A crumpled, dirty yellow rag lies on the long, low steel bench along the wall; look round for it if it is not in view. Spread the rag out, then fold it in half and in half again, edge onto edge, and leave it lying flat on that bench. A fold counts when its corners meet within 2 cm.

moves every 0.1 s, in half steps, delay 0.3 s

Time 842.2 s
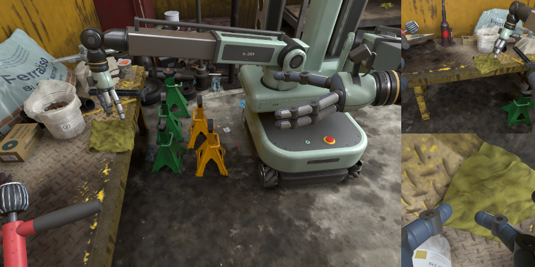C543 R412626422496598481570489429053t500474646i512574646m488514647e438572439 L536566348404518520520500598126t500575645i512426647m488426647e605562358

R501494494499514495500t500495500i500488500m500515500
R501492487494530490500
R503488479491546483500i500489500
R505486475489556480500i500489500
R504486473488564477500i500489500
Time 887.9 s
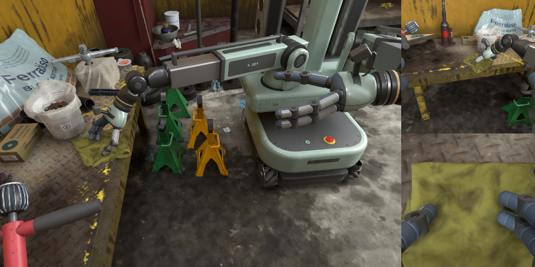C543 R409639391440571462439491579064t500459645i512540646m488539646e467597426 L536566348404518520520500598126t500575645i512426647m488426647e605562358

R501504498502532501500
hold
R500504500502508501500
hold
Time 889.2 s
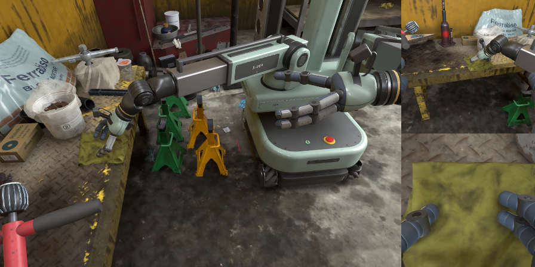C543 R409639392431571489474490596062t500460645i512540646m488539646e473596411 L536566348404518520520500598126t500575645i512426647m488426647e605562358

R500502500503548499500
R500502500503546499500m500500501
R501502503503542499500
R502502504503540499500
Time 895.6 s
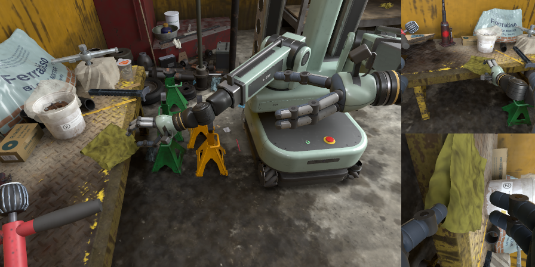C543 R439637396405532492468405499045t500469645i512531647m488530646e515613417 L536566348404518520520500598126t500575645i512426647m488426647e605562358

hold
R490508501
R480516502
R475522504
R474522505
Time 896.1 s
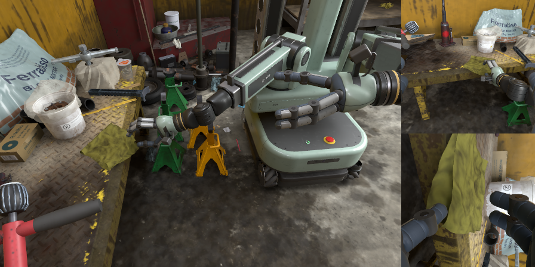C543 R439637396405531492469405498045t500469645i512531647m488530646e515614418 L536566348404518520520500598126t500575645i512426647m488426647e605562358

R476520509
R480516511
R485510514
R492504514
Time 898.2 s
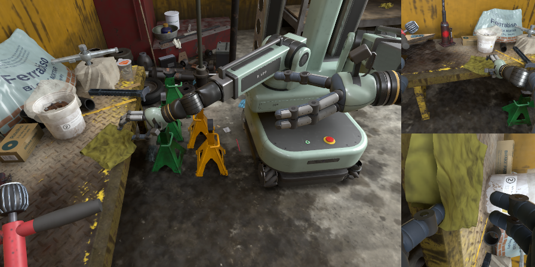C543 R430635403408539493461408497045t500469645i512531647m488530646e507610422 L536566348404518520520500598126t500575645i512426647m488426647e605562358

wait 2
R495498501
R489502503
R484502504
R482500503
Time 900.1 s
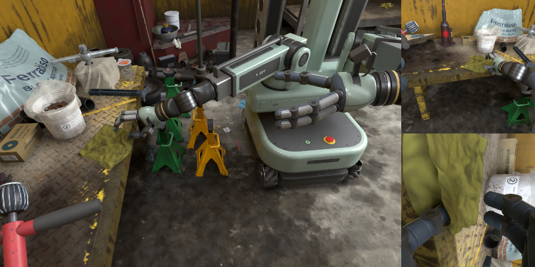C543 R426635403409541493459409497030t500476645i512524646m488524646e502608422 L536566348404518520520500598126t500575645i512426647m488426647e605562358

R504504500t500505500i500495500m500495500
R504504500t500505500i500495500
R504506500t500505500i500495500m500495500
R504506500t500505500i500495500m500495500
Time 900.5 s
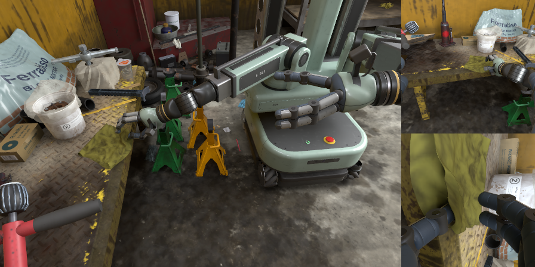C543 R427636403409541493459409497019t500482645i512518647m488519646e503609422 L536566348404518520520500598126t500575645i512426647m488426647e605562358

R503506502t500505500i500495500m500495500
R503504502t500505500i500495500m500495500
R504504500t500505500i500495500m500495500
Rt500505500i500495500m500495500
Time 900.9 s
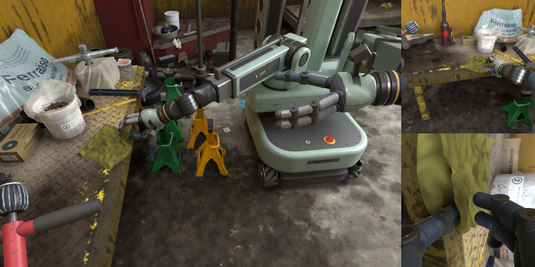C543 R428638403409541493459409497008t500488645i512512647m488514646e504610422 L536566348404518520520500598126t500575645i512426647m488426647e605562358

Rt500505500i500495500m500495500
Rt500506500i500494500m500494500
R500498500t500504499i500493499m500493499
Rt500502499m500492499
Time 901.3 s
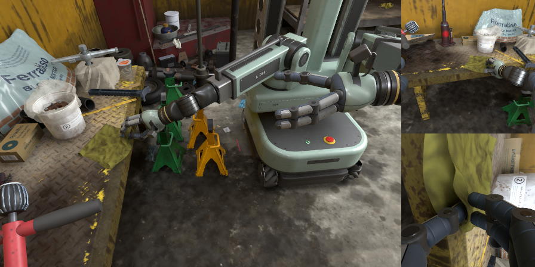C543 R428639403409541493459409497000t500493646i512508647m488509647e504611422 L536566348404518520520500598126t500575645i512426647m488426647e605562358

Rt500512495i500490496m500491496
Rt500520490i500485493m500486493
Rt500527484i500480489m500482489
Rt500526485
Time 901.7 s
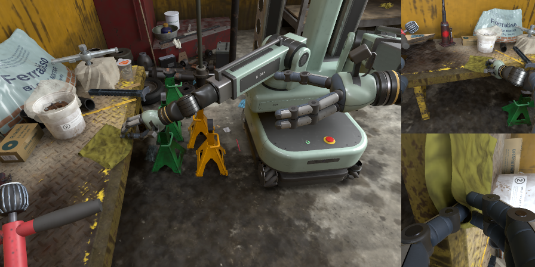C543 R428639403409541493459409497000t500493647i512506648m488506648e504611422 L536566348404518520520500598126t500575645i512426647m488426647e605562358

hold
Rt500524486i500482490m500482491
hold
R504494498500502500500
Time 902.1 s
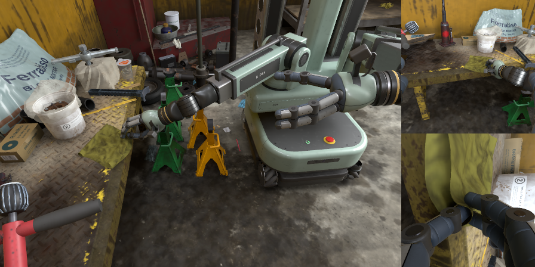C543 R428639403409541493459409497000t500495646i512504647m488505647e504611422 L536566348404518520520500598126t500575645i512426647m488426647e605562358

R507488495500508500500
R512484488500516500500
R516484484500522500500
R518486481500526500500
R520488482500530500500
R518492481500528500500
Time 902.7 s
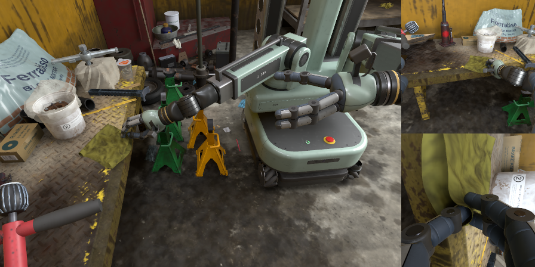C543 R429638403409541496459409498000t500495646i512504647m488505647e505610420 L536566348404518520520500598126t500575645i512426647m488426647e605562358

R517494482500524500500
R513496486500518500500
hold
hold
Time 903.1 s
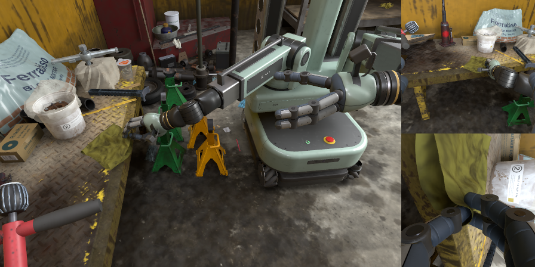C543 R432636400410541511459409505000t500495646i512504647m488505647e506609410 L536566348404518520520500598126t500575645i512426647m488426647e605562358

hold
hold
hold
hold
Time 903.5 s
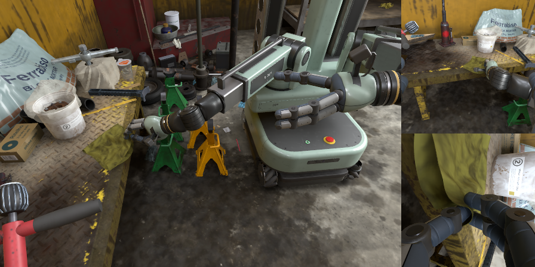C543 R433636399411541518460409508000t500495646i512504647m488505647e506609405 L536566348404518520520500598126t500575645i512426647m488426647e605562358

R498486503499502495500
R494472506497504489500
R492462509497506485500
R488458512496506484500
R486458513496506484500
R485460514496506484500
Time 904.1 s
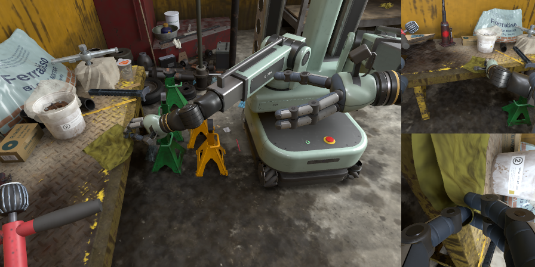C543 R433635399412544518457410509000t500495646i512504647m488505647e505607405 L536566348404518520520500598126t500575645i512426647m488426647e605562358

R488472512
R494484506
hold
hold
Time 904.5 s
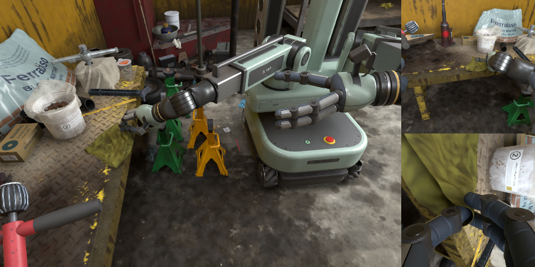C543 R431628401417552520449415513000t500495646i512504647m488505647e500597406 L536566348404518520520500598126t500575645i512426647m488426647e605562358

hold
R509512496502498508500
R517526491505496519500
R521538487506496525500
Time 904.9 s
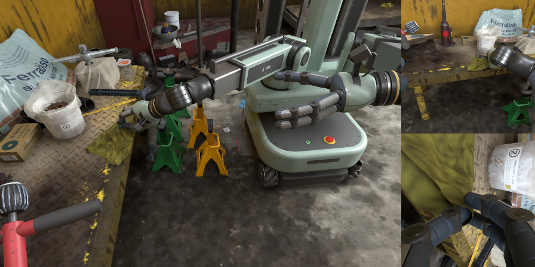C543 R430627402419554520447416514000t500495646i512504647m488505647e499595406 L536566348404518520520500598126t500575645i512426647m488426647e605562358

R521538487507494527500
R520534489505494526500
R518528490504494521500
R513516494504496514500
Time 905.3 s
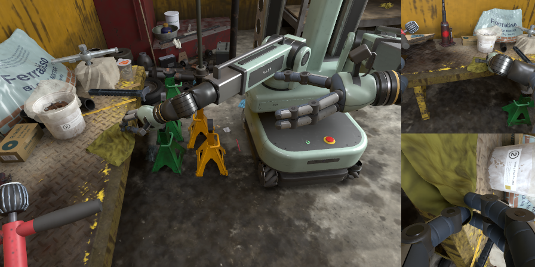C543 R432630401414547520454412511000t500495646i512504647m488505647e503601405 L536566348404518520520500598126t500575645i512426647m488426647e605562358

hold
R504500498501498503500
hold
hold
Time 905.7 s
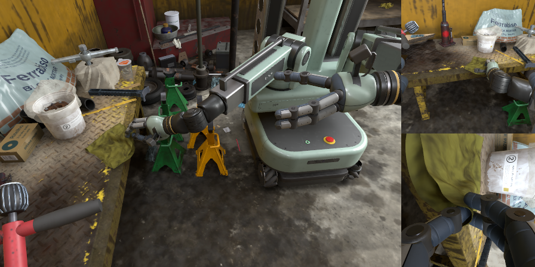C543 R434635399408536519465407507000t500495646i512504647m488505647e508611405 L536566348404518520520500598126t500575645i512426647m488426647e605562358

hold
R499496502
R499494502t500518490i500487493m500487493
R499492502t500503496i500500497m500499497
R497490501t500490499i500510499m500509499
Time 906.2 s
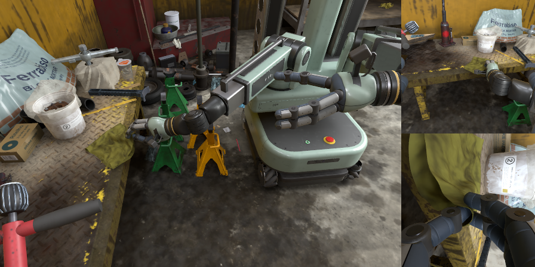C543 R435636399408535518466406507000t500495646i512504647m488505647e509612405 L536566348404518520520500598126t500575645i512426647m488426647e605562358

R497490501t500487500i500512500m500511500
R497490501t500486500i500513500m500511501
R499490502t500493501i500506501m500506501
R499490502t500499500i500502500m500502500
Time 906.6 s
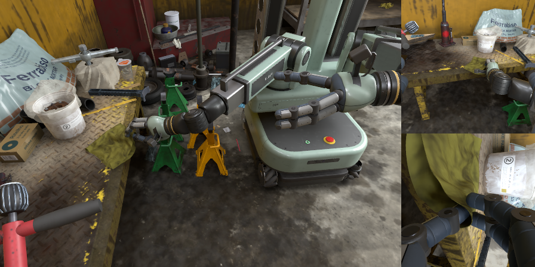C543 R434635399408535518466406507000t500491645i512508646m488509645e508611406 L536566348404518520520500598126t500575645i512426647m488426647e605562358

R500492500
Rm500499500
hold
R500496500
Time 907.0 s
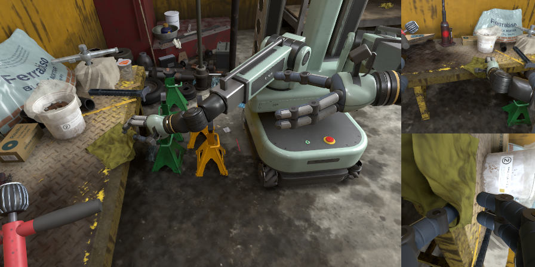C543 R434634399408535518466406507018t500482646i512517647m488517646e508610406 L536566348404518520520500598126t500575645i512426647m488426647e605562358

hold
hold
hold
R503500499t500504500i500497500m500497500
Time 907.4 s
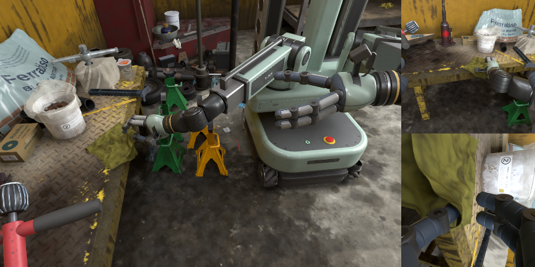C543 R434633399408535518466406507016t500483646i512517646m488516646e508610406 L536566348404518520520500598126t500575645i512426647m488426647e605562358

R503504499t500505500i500495500m500495500
R503508499t500505500
R503508499t500505500i500495500m500495500
R504506500t500505500i500495500m500495500
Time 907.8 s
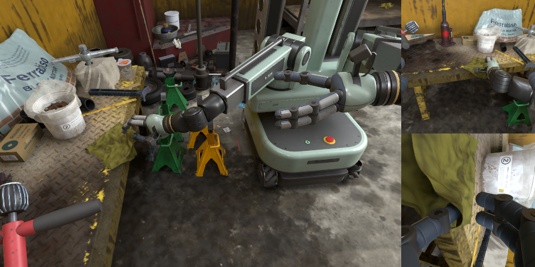C543 R434633399408535518466406507013t500485646i512515646m488515647e508610406 L536566348404518520520500598126t500575645i512426647m488426647e605562358

R504504500t500505500i500495500m500495500
Rt500505500i500495500m500495500
Rt500505500i500495500m500495500
Rt500505500i500495500m500495500
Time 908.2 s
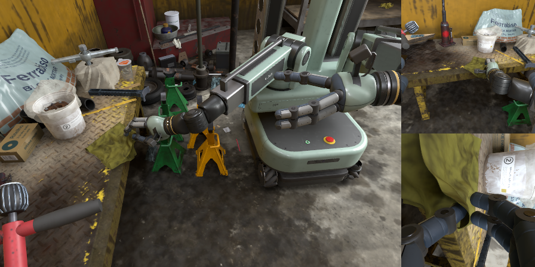C543 R434635399408534518466406507001t500491646i512510647m488509647e508611406 L536566348404518520520500598126t500575645i512426647m488426647e605562358

Rt500505500i500494500m500494500
Rt500503499i500498499m500497499
Rt500512494i500491496m500490495
Rt500521488i500484492m500483491
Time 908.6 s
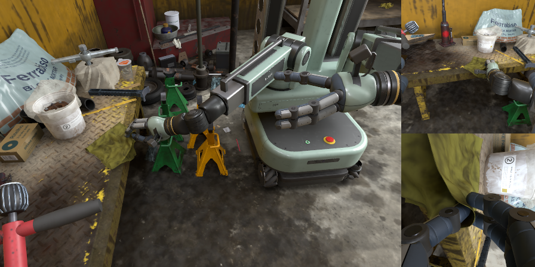C543 R435635399408535518466406507000t500494647i512506648m488506648e508612406 L536566348404518520520500598126t500575645i512426647m488426647e605562358

Rt500525485i500480490m500479489
hold
hold
Rt500524486
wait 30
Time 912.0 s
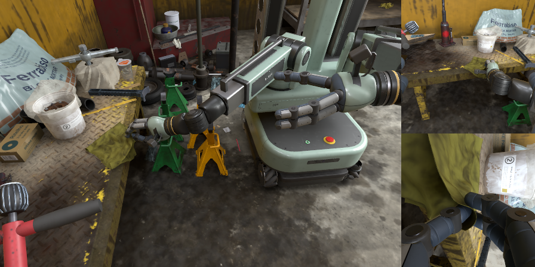C543 R435635399408535518466406507000t500495646i512504647m488506648e508612406 L536566348404518520520500598126t500575645i512426647m488426647e605562358

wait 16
R499488497499502497500
R496478495498504492500
R495470493497504489500
R496468491497502489500
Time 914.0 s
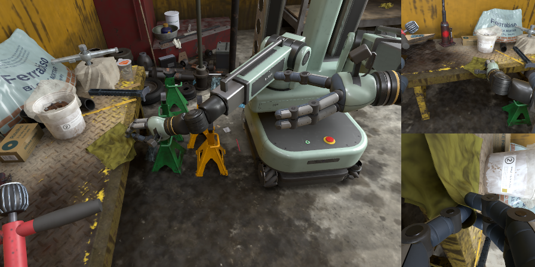C543 R435635399408535518466406507000t500495646i512504647m488506648e508612406 L536566348404518520520500598126t500575645i512426647m488426647e605562358

R498472487498500492500
R501474487498500492500
R502482489
hold
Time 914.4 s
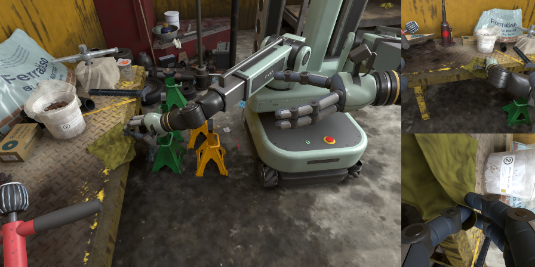C543 R434631398410540519461408509000t500495646i512504647m488506648e506607404 L536566348404518520520500598126t500575645i512426647m488426647e605562358

hold
hold
hold
hold
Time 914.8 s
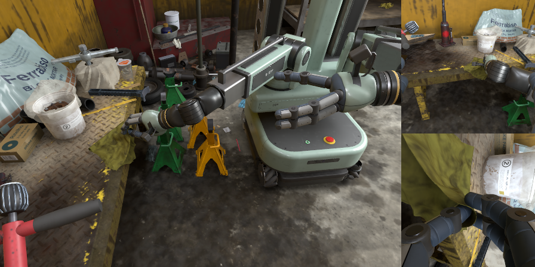C543 R434629396412543519458410509000t500495646i512504647m488506648e506603403 L536566348404518520520500598126t500575645i512426647m488426647e605562358

hold
hold
hold
hold
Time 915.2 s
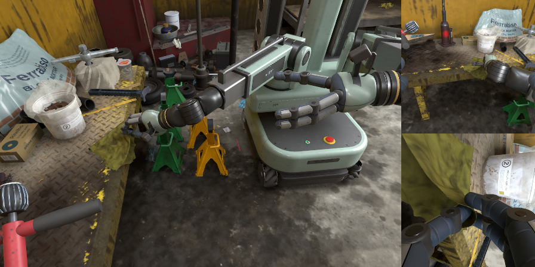C543 R434629396412543519458410509000t500495646i512504647m488506648e506602402 L536566348404518520520500598126t500575645i512426647m488426647e605562358

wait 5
R491486499499504497500
R482476499500508493500
R474466494497512489500
R474464489497516489500
R474464485497518489500
R477466484497518489500
